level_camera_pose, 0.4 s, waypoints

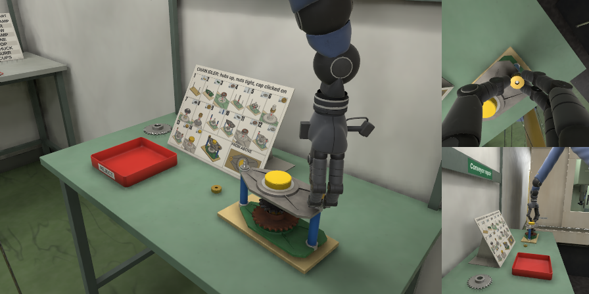R 196 406 622, -1 100 -1, -5 -1 -100, 18, tips 0 -20 175, 15 20 177, -15 20 177. Base. Camera 562, 0 44 90, 100 0 0
R549601405499600499495499400018t500500500i500500500m500500500 B500500500

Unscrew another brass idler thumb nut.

R548601405500600500569500428003t500517492i500486495m500485495
